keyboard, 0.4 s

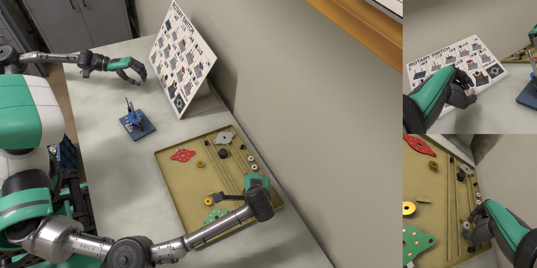R 174 781 311, 11 99 -1, 13 0 99, 16, tips 15 25 124, 15 69 125, 7 43 74, -10 40 66, -22 39 60. L -235 728 778, 64 75 -16, -77 63 -14, 20, tips 15 -30 124, 21 -64 125, 4 -65 125, -12 -65 122, -27 -67 109. Base. Camera 806, 2 82 58, 100 -2 0

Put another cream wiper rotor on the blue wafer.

R> a1 f3
